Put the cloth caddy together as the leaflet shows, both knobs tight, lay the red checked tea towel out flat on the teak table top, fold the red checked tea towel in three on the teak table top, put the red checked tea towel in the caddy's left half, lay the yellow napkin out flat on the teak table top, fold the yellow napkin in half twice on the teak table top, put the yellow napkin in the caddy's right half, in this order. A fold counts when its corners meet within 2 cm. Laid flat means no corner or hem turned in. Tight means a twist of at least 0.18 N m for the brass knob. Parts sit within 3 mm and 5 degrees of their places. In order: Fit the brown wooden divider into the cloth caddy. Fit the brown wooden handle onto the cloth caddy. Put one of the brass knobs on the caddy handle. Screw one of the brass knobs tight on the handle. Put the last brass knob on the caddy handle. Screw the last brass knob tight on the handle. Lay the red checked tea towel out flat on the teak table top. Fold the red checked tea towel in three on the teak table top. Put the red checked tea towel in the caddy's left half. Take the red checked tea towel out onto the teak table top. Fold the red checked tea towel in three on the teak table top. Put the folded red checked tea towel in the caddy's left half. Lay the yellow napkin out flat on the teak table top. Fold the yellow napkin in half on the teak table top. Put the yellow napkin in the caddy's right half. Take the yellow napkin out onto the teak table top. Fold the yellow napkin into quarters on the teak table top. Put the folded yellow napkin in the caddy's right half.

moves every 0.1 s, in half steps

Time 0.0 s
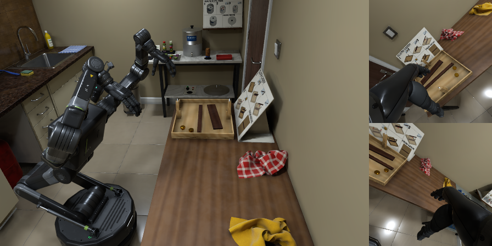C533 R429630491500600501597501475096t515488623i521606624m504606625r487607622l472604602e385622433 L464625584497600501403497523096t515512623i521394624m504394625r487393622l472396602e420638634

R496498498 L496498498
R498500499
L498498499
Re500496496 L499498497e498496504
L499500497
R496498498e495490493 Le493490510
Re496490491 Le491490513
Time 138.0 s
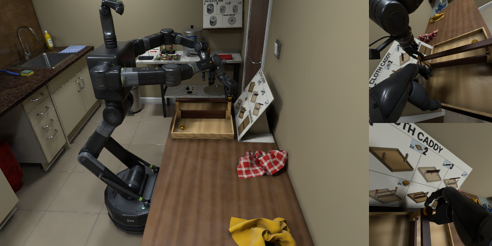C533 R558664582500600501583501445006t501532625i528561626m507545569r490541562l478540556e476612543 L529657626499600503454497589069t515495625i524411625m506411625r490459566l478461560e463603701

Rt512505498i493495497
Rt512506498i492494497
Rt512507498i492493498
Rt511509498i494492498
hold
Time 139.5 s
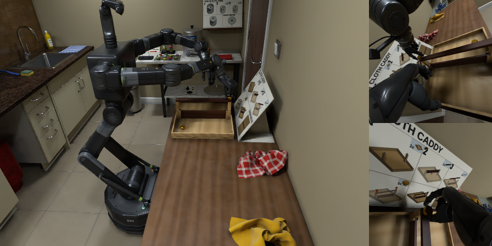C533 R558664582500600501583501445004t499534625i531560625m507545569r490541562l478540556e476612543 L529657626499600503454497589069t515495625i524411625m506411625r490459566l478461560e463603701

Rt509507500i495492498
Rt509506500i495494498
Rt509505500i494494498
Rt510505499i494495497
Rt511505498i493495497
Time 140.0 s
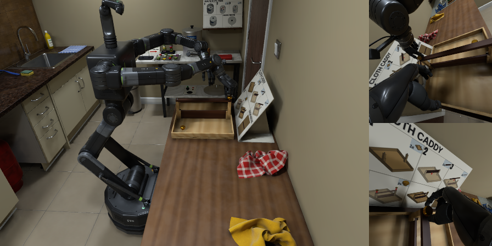C533 R558664582500600501583501445008t502531625i526562626m507545569r490541562l478540556e476612543 L529657626499600503454497589069t515495625i524411625m506411625r490459566l478461560e463603701

Rt512506498i493494497
R496498498t512507498i493493498
Rt511508498i494493498
Rt510510498i496492498
Rt505499500i497501500
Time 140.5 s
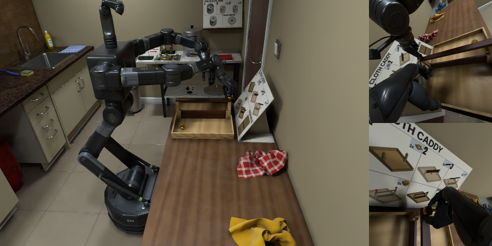C533 R558665582500600501583501445013t512527625i516566626m507545569r490541562l478540556e476612543 L529657625499600503454497589069t515495625i524411625m506411625r490459566l478461560e463603701

Rt503497500i498504500
Rt502495500i499505500
Rt498497500i503504500
Rt491500500i509500500
Rt485505500i515496500
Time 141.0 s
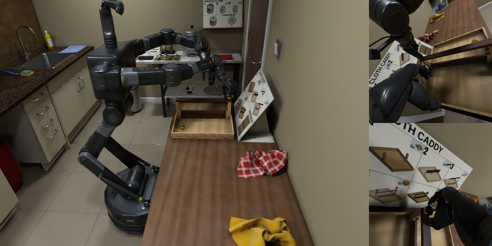C533 R558665582500600501583501445020t508523625i521570626m507545569r490541562l478540556e476612543 L529657626499600503454497589069t515495625i524411625m506411625r490459566l478461560e463603701

Rt485508499i515492499
Rt491509499i508492499
Rt500510500i500491499
Rt507511500i495490499
Rt509510500i494490498
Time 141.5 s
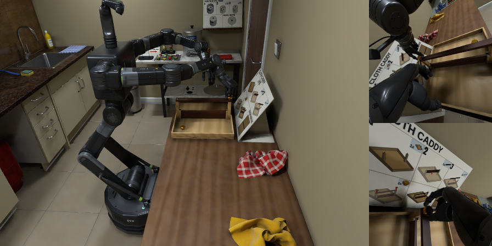C533 R558665582500600501583501445004t499534625i530560625m507545569r490541562l478540556e476612543 L529657626499600503454497589069t515495625i524411625m506411625r490459566l478461560e463603701

Rt509506500i495493498
Rt509505500i495494498
Rt510504499i494495497
Rt511505499i494495498
Rt512506498i493495497
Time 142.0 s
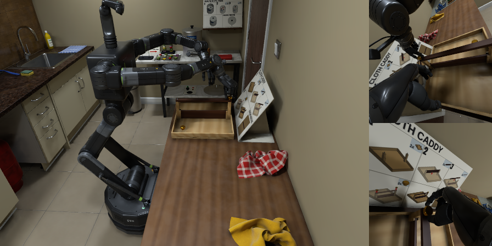C533 R558665582500600501583501445009t503530625i525563626m507545569r490541562l478540556e476612543 L529657625499600503454497589069t515495625i524411625m506411625r490459566l478461560e463603701

Rt512507498i493494498
Rt512508498i493493498
Rt511509498i495492498
Ri497491498
Rt504499500i498503500
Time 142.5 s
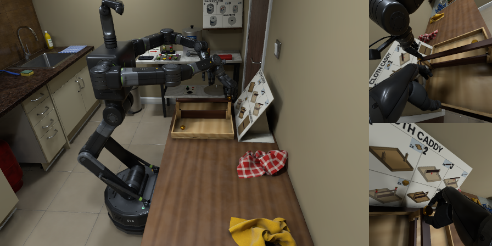C533 R558665582500600501583501445014t513527625i516566626m507545569r490541562l478540556e476612543 L529657625499600503454497589069t515495625i524411625m506411625r490459566l478461560e463603701

Rt502496500i499505500
Rt500496499i501505499
Rt494498500i506502500
Rt487503500i512498500
Rt484507500i515493500
